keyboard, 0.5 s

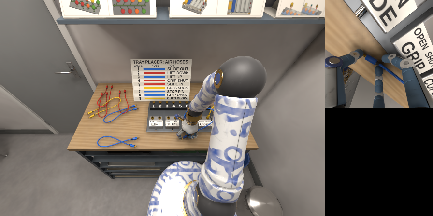R 152 714 386, 0 100 0, 93 0 36, 38, tips 0 -47 147, 15 7 147, -15 9 147. Base. Head 0 50. Camera 734, 0 77 64, 100 0 0

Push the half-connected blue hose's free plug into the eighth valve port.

> x3 index 0 -1 0 middle 4 -3 0
